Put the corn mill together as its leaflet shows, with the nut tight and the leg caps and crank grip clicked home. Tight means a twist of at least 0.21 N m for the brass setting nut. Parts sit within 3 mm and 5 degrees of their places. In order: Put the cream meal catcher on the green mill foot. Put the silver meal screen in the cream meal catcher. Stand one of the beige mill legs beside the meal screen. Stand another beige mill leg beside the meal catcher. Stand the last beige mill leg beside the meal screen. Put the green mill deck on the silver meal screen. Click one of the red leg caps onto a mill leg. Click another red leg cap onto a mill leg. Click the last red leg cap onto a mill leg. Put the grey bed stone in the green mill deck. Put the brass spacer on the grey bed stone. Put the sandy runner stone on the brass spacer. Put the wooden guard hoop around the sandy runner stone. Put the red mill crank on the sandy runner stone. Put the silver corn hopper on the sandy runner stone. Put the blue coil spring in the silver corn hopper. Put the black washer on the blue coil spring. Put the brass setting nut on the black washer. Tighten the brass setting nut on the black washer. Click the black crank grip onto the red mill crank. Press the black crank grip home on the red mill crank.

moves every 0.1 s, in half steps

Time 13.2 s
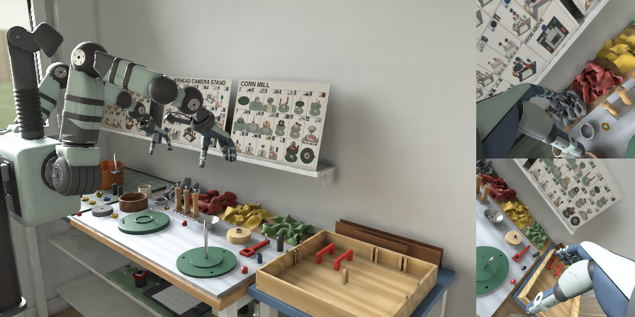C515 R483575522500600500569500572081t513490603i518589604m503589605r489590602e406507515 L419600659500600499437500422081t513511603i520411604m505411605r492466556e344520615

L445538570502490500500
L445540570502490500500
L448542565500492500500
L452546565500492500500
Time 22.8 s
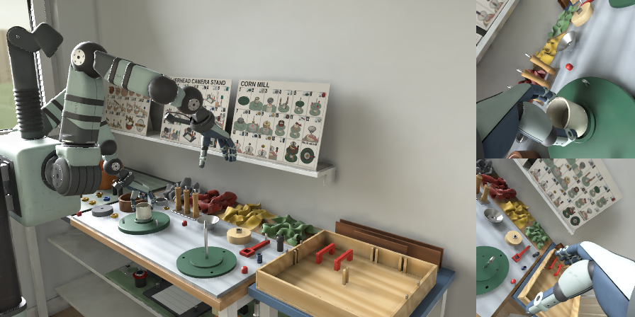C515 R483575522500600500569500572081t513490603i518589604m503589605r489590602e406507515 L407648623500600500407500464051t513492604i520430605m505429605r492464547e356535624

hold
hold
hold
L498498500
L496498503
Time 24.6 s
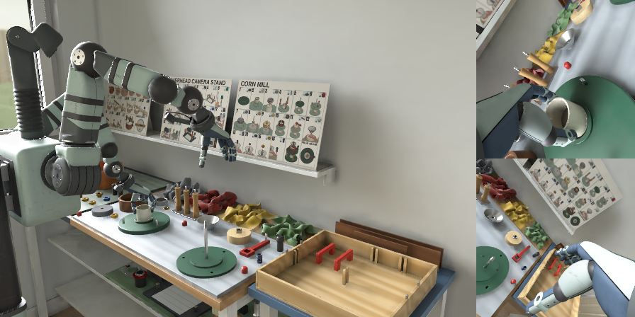C515 R483575522500600500569500572081t513490603i518589604m503589605r489590602e406507515 L407650622500600500407500463051t512493604i520430605m505429605r492464547e358537624

hold
hold
hold
hold
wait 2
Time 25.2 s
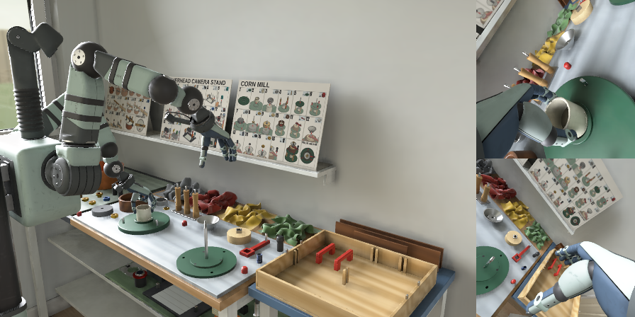C515 R483575522500600500569500572081t513490603i518589604m503589605r489590602e406507515 L407650622500600500407500463051t512493604i520430605m505429605r492464547e358537624

L498500500
hold
L498502500
L498502500
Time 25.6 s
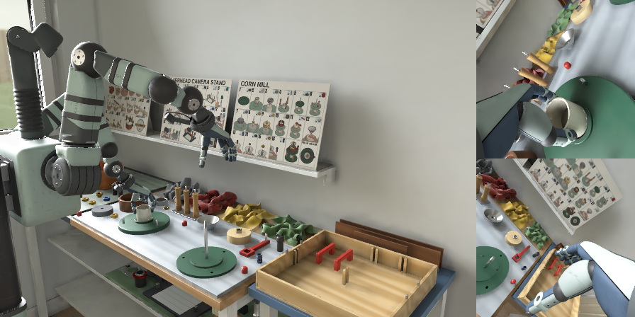C515 R483575522500600500569500572081t513490603i518589604m503589605r489590602e406507515 L407650622500600500407500463051t512493604i520430605m505429605r492464547e358537624

L498502500
L498504498
hold
L498502500
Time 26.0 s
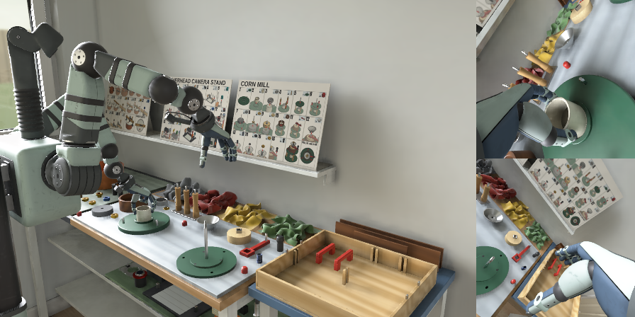C515 R483575522500600500569500572081t513490603i518589604m503589605r489590602e406507515 L407651622500600500407500463051t512493604i520430605m505429605r492464547e358538624

L498502500
hold
L498502500
L498504500t503479498
hold
L498498500
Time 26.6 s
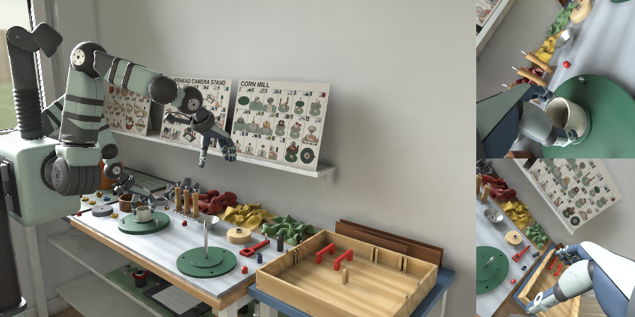C515 R483575522500600500569500572081t513490603i518589604m503589605r489590602e406507515 L407651623500600500407500463051t513493605i520430605m505429605r492464547e358538625

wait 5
Lt501482498i499509499m500508499
Lt500492500i499504500m500503500
Lt500501500i500499500m500499500
hold
Li500499500m500499500
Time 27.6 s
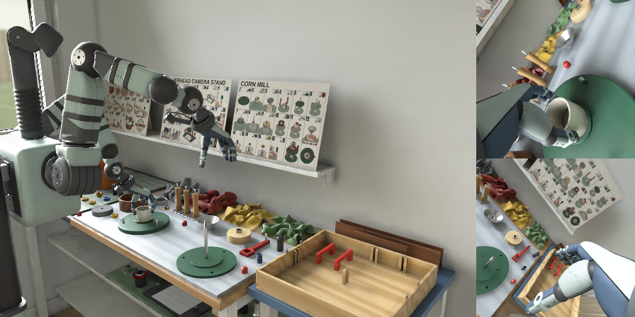C515 R483575522500600500569500572081t513490603i518589604m503589605r489590602e406507515 L407651623500600500407500463055t513496605i520428605m505427605r492464547e358538625

Lt500501500i500499500m500499500
Lt500502500i500498500m500498500
Lt500506500i500493500m500494500r500501502
Lt500508500i500490500m500491500r500501504
Li500491500m500492500r500502505
Lr500501505
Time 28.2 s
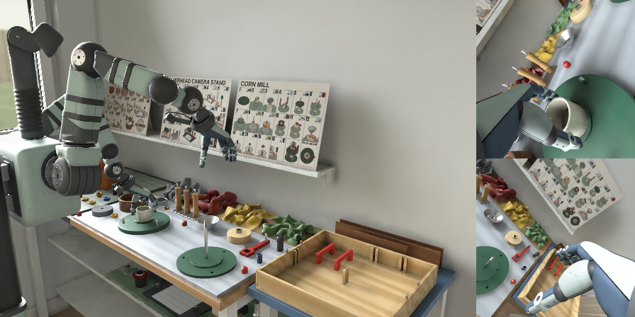C515 R483575522500600500569500572081t513490603i518589604m503589605r489590602e406507515 L407651623500600500407500463073t513504605i520418605m505419605r492466551e358538625

Lt499501500r500501505
hold
hold
L498488500
